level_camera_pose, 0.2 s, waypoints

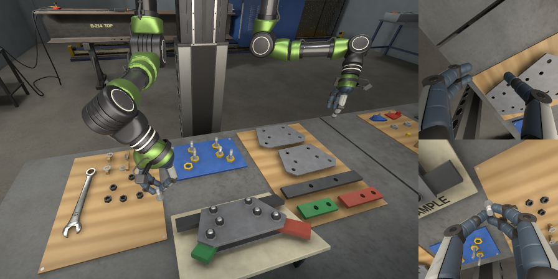R -116 430 323, -2 100 -2, -100 -2 3, 0, tips 0 -8 145, 12 14 147, -12 5 145. L 531 405 713, 0 100 1, -32 0 -95, 55, tips 0 37 146, 12 -36 146, -12 -36 146. Base. Camera 537, 2 63 77, 100 -4 0
R471607331498600498400498503000t500500500i500500500m500500500 L633601428500600501468500405055t500500500i500500500m500500500 B500500500

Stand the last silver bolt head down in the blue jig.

R477607349496600497401496512000t500504498i500493498 L633601428500600500468500405055
